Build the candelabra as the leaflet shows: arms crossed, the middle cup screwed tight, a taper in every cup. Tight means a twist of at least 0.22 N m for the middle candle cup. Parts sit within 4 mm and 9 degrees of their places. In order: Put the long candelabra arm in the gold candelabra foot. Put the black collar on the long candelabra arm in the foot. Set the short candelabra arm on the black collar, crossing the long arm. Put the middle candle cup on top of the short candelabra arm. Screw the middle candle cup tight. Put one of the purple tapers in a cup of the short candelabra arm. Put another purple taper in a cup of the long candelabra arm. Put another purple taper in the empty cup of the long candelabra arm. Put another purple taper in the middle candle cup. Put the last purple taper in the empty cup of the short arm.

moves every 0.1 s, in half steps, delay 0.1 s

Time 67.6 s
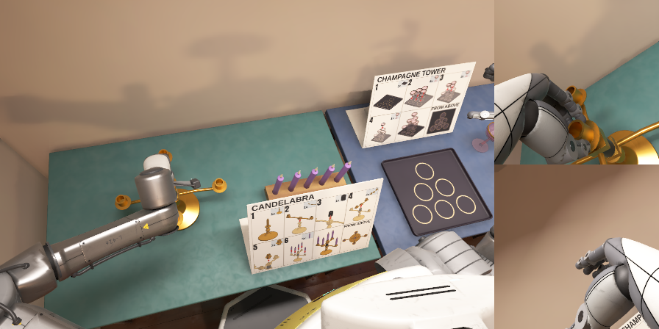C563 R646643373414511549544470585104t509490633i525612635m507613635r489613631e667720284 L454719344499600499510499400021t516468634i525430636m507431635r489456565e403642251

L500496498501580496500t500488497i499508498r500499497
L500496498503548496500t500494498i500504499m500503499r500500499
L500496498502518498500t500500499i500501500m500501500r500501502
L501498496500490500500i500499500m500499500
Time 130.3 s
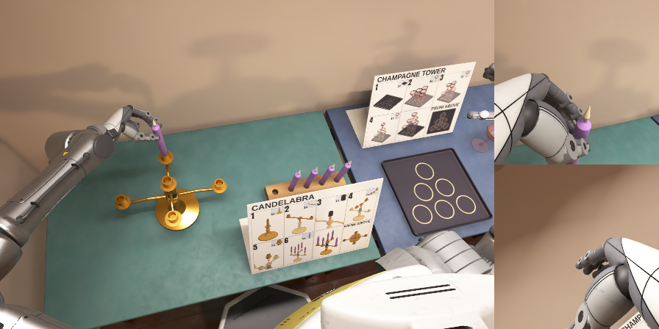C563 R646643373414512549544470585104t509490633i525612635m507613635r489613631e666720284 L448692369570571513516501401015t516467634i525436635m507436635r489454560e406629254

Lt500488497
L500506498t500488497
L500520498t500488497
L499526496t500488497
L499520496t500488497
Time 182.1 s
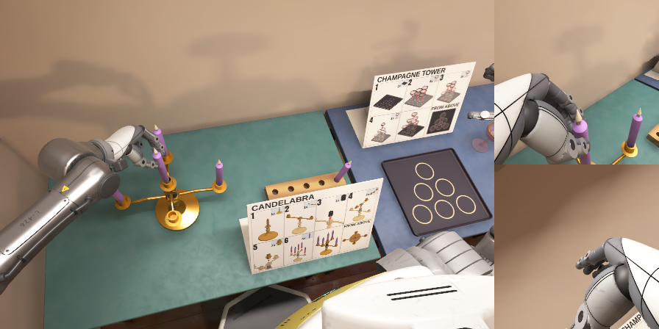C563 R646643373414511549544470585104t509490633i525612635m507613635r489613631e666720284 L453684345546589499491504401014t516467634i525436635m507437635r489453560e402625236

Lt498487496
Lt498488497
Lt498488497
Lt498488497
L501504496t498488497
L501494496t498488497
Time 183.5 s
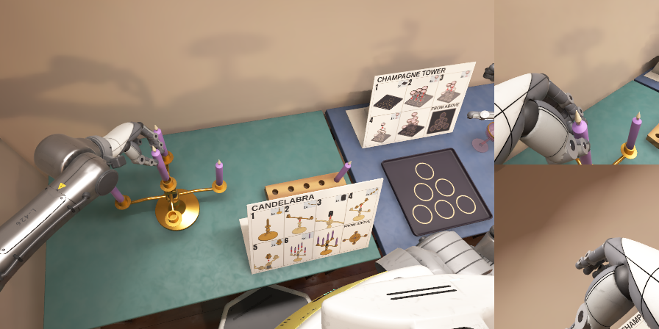C563 R646643373414512549544470585104t509490633i525612635m507613635r489613631e666720284 L453681345546589499491504401014t516467634i525437635m507438635r489453560e402624236

Lt498487496
L503498494502500502500t498487496
Lt498487497
L503502496500500502500t498487497
L500506498t498487497
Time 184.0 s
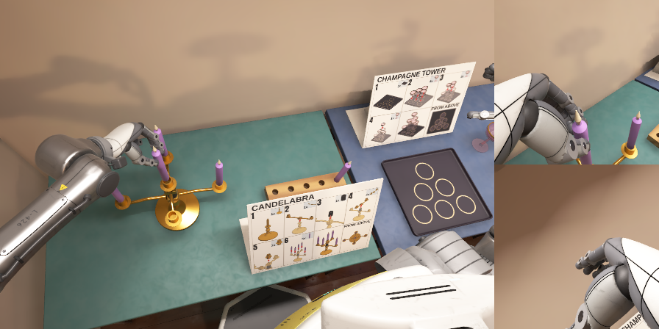C563 R646643373414511549544470585104t509490633i525612635m507613635r489613631e666720284 L453681345545589500491504401014t516467634i525437635m507438635r489453560e402623236

L500506498t498487496
L501504496t498487496
L501504496t498487496
L499506496t498487496
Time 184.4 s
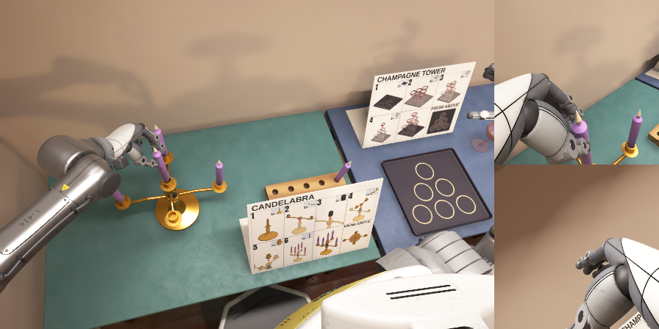C563 R646643373414512549544470585104t509490633i525612635m507613635r489613631e666720284 L453682345545589499490504401014t516467634i525437635m507438635r489453560e402624236

L501506496t498487496
L501506496t498487496
L500506498t498487496
L498506498t498487496
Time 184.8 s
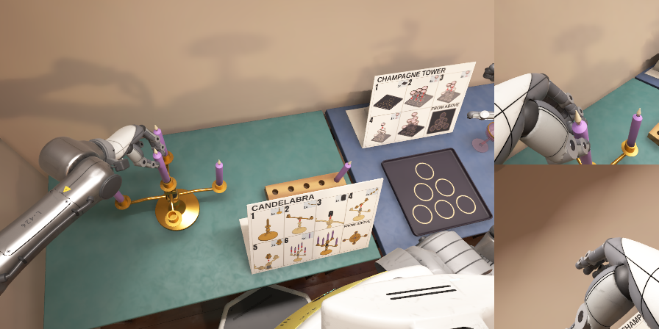C563 R646643373414512549544470585104t509490633i525612635m507613635r489613631e666720284 L453684345545589499491504401014t516467634i525437635m507438635r489453560e402625237

L498506498t498487496
L501504496t498487497
L501502496t498487497
Lt498487496
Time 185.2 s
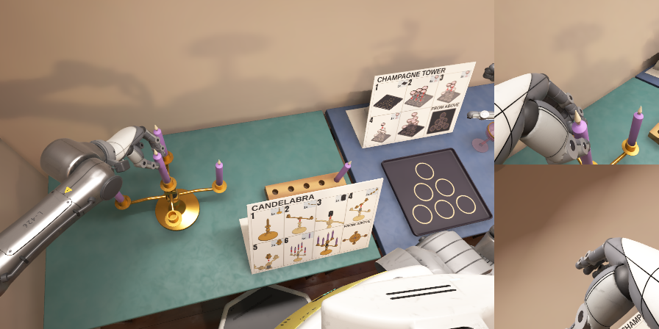C563 R646643373414512549544470585104t509490633i525612635m507613635r489613631e666720284 L453685345545589499490504401014t516467634i525437635m507438635r489453560e402625237

Lt498487496
Lt498487496
Lt498487496
Lt498487496
L501502496t498487496
L501514496t498487496
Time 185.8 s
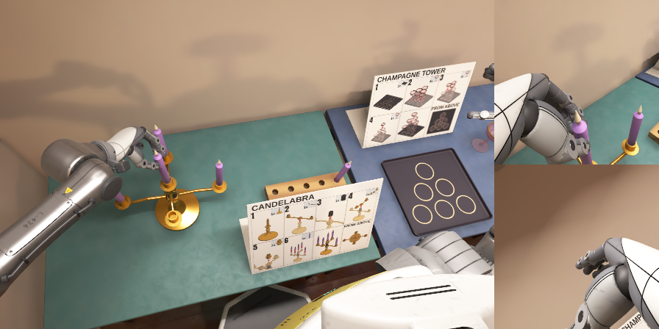C563 R646643373414512549544470585104t509490633i525612635m507613635r489613631e666720284 L453685345545589499491504401014t516467634i525437635m507438635r489453560e402625237

L501524496t498487496
L500524498t498487497
L498516498t498487497
Lt498487497
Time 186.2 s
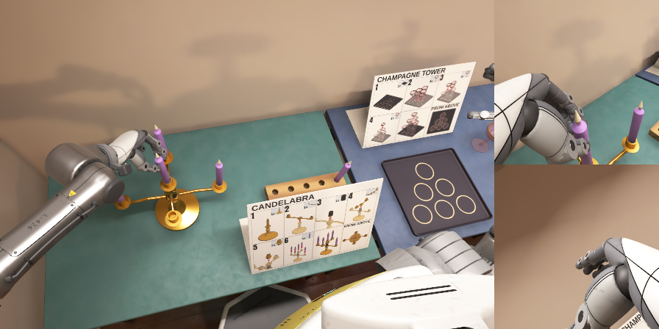C563 R646643373414512549544470585104t509490633i525612635m507613635r489613631e666720284 L453689345545589499490504401014t516467634i525437635m507438635r489453560e402627237

Lt498487496
L501498496t498487496
Lt498487496e502494502
Lt498487496
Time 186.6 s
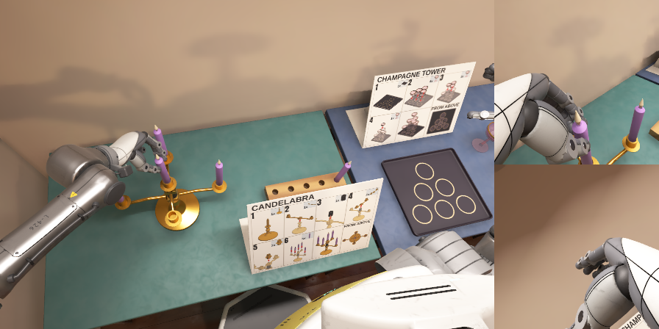C563 R646643373414511549544470585104t509490633i525612635m507613635r489613631e666720284 L453691345545589499491504401014t516467634i525437635m507438635r489453560e401628237

Lt498487496
Lt499491498i499503499m500505498
Lt500498500i500501500m500501500
Lt500501500i500499500m500499500
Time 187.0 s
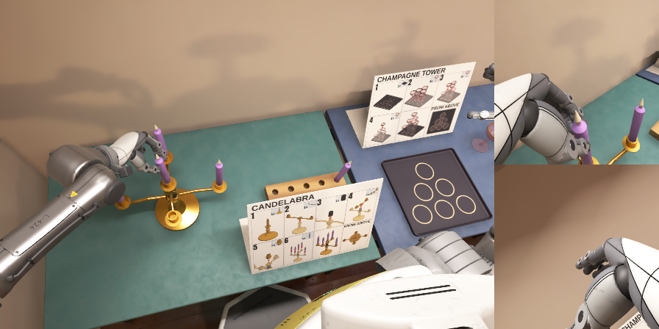C563 R646643373414512549544470585104t509490633i525612635m507613635r489613631e667720284 L453691345545589499491504401015t516468635i525436635m507437635r489453560e402627237

hold
Lt500501500i500499500m500499500
Li500499500m500499500
Lt499503500i500496500m500496500
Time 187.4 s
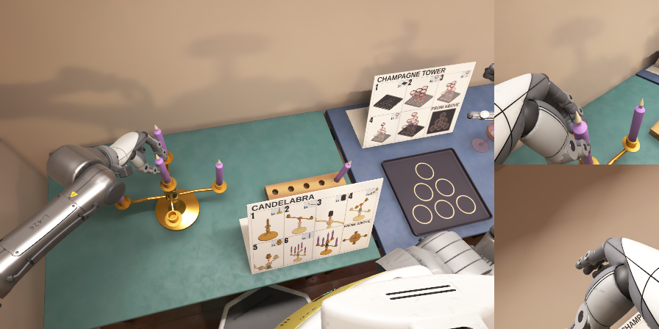C563 R646643373414512549544470585104t509490633i525612635m507613635r489613631e667720284 L453691345545589499491504401018t515469635i525435636m507436635r489453560e402627237

Lt499506500i500492500m500491500r500502504
Lt499508499i500489500m500488500r500501506
Lt499507499i500490500m500490500r500501507
Lt500503500m500494500r500501506
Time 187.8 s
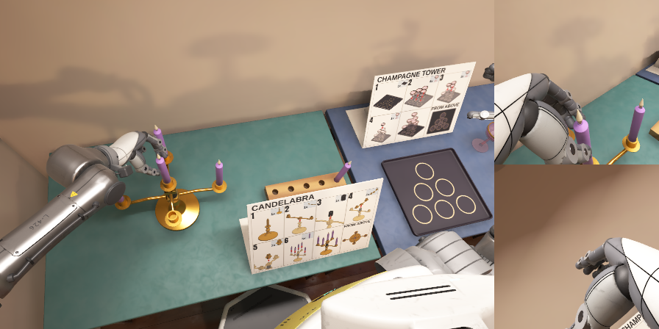C563 R646643373414512549544470585104t509490633i525612635m507613635r489613631e667720284 L453690345545589499491504401034t514476634i525426636m507425635r489455565e402627237

Lr500501505
Lr500501503
Lr500501502
hold
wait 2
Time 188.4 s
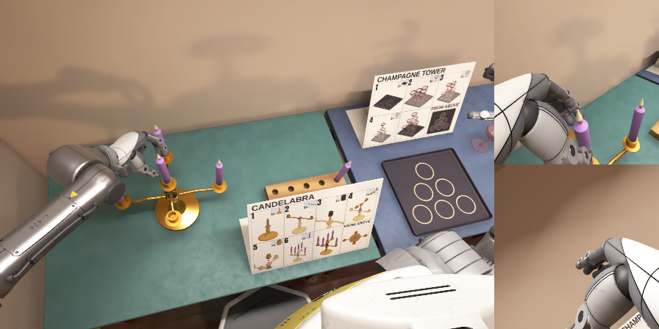C563 R646643373414512549544470585104t509490633i525612635m507613635r489613631e667720284 L453691345545589499491504401040t514477634i526421636m507422635r489457571e402627237

hold
L496490497
L486472498
L476450497
L472436496
L484428502500502500500
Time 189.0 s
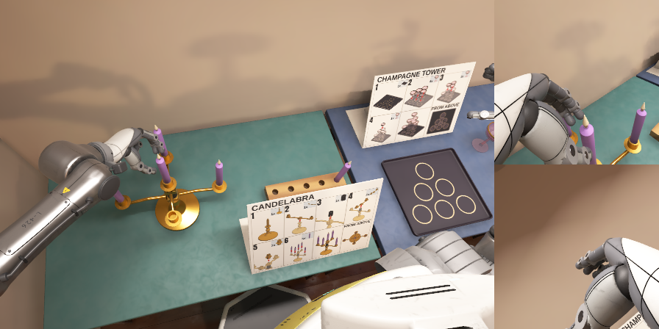C563 R646643373414512549544470585104t509490633i525612635m507613635r489613631e667720284 L450685345545589499491504401040t514477634i526421636m507422635r489457571e402625236

L518424513500506498500e509472520
L553426524498508498500
L576430533498508498500
L588438535498508498500
